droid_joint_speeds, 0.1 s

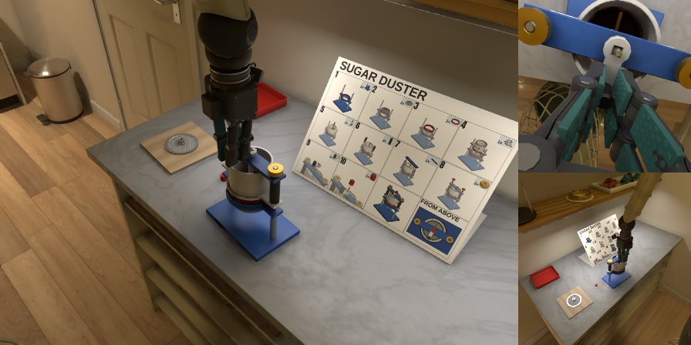R joints 155 16 -19 133 -17 -19 24, 499 -413 221, 0 0 -100, -53 -85 0, 11. Torso joints 774. Base. Camera -46 -655 680, 72 25 -65, 33 -94 0

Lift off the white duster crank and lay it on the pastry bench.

[0.15, -0.04, 0.01, -0.01, 0.03, -0.16, -0.01, 0.94, 0.000, 0.000, 0.000, 0.00]
